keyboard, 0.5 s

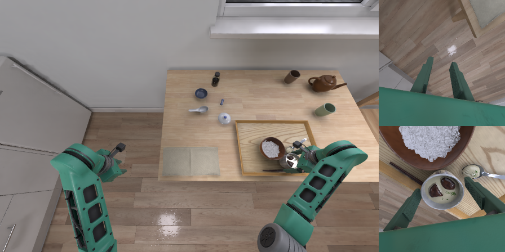R 531 684 65, 0 100 -1, 60 0 80, 102. L -301 593 33, 0 100 0, 62 0 -78, 38. Base. Head 0 69. Camera 741, 0 93 36, 100 0 0

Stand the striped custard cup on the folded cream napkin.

R> f1 x33
